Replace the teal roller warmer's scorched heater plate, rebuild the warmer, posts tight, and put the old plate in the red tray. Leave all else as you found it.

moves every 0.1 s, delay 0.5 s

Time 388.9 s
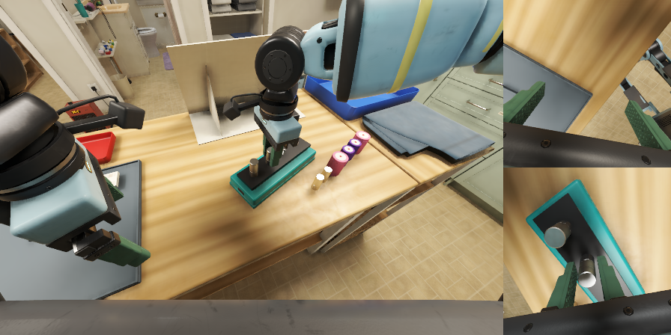C551 R511580318500600499465501594029e580510287 L453566271500600499566499425110e377515265 E500551

R500500500500477500496
R500499499500456500500e503508503
R500499499500446500500
R500499499500444500500e504510503
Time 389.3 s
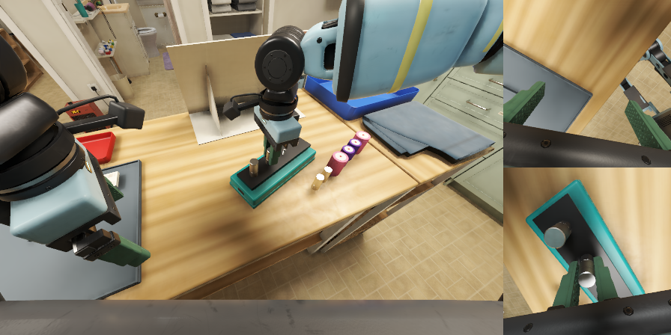C551 R511580318499600499465500594020e580510286 L453566271500600499566499425110e377515265 E500551

R501499499500443500500
R501500499500443500500e503510503
R501500499500444500500
R501500499500444500500
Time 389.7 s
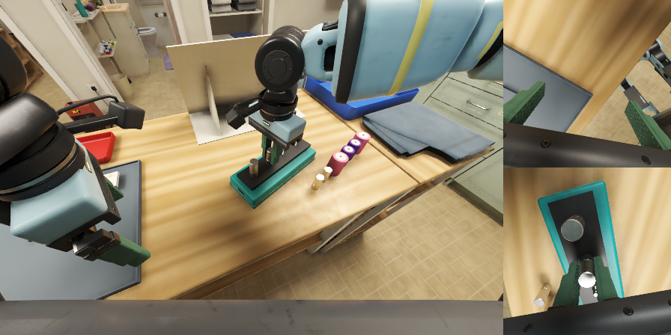C551 R511581317500600499422500563020e582513287 L453566271500600499566499425110e377515265 E500551

R501500499500444500500e502508502
R501500499500444499500
R501500499500444499500
R501500499500444500500e502508502
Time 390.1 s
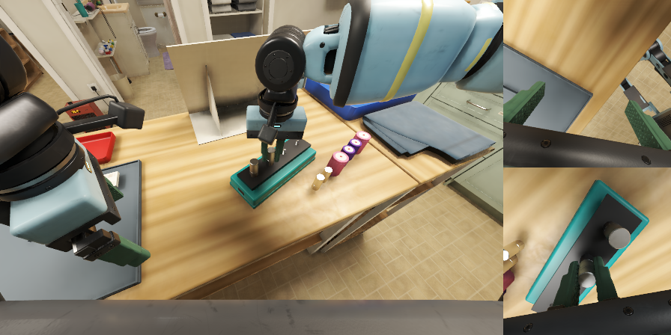C551 R512580317500600499400500494020e583516289 L453566271500600499566499425110e377515265 E500551

R501500499500443500500
R501500499500443500500e502506501
R502500500500444500500
R502500500500444500500
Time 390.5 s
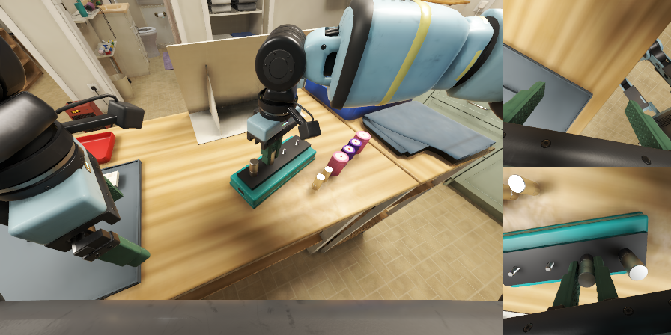C551 R512580317500600500437500423020e583520290 L453565271500600499566499425110e377515265 E500551

R502500500501444500500e502506501
R501500500501444500500
R501500500500444500500
R501500500500443500500e500505501
